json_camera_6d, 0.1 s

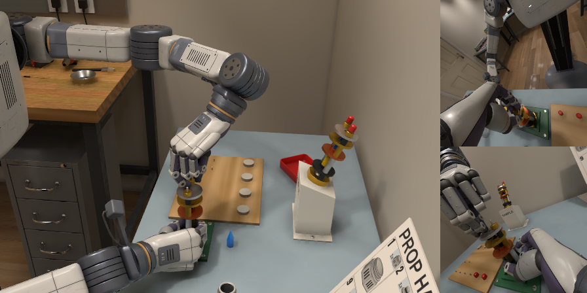R -60 160 949, 15 -15 98, 99 -4 -16, 7, tips 22 31 124, 17 63 125, 6 43 72, -10 40 64, -21 39 58. L -57 61 922, -2 87 49, 86 -23 45, 9, tips 15 -33 124, 24 -56 126, 6 -58 126, -10 -40 66, -21 -39 59. Base. Camera 1475, 1 -87 -50
{"right": {"position": [-0.060, 0.160, 0.949], "rotation": [-0.064, -0.988, -0.140, 0.986, -0.041, -0.159], "gripper": 0.007, "thumb": [0.022, 0.031, 0.124], "index": [0.017, 0.063, 0.125], "middle": [0.006, 0.043, 0.072], "ring": [-0.010, 0.040, 0.064], "little": [-0.021, 0.039, 0.058]}, "left": {"position": [-0.057, 0.061, 0.922], "rotation": [-0.507, -0.427, 0.749, 0.862, -0.233, 0.451], "gripper": 0.009, "thumb": [0.015, -0.033, 0.124], "index": [0.024, -0.056, 0.126], "middle": [0.006, -0.058, 0.126], "ring": [-0.010, -0.040, 0.066], "little": [-0.021, -0.039, 0.059]}, "base": [0.000, 0.000, 0.000]}

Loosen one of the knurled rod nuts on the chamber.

{"right": {"position": [-0.060, 0.171, 0.956], "rotation": [-0.047, -0.991, -0.126, 0.989, -0.029, -0.146], "gripper": 0.008, "thumb": [0.015, 0.030, 0.124], "index": [0.015, 0.063, 0.125], "middle": [0.006, 0.043, 0.072], "ring": [-0.010, 0.040, 0.064], "little": [-0.021, 0.039, 0.058]}, "left": {"position": [-0.054, 0.063, 0.923], "rotation": [-0.677, -0.364, 0.639, 0.736, -0.318, 0.598], "gripper": 0.000, "thumb": [0.016, -0.048, 0.120], "index": [0.023, -0.052, 0.124], "middle": [0.005, -0.053, 0.123], "ring": [-0.010, -0.040, 0.063], "little": [-0.020, -0.039, 0.056]}, "base": [0.000, 0.000, 0.000]}
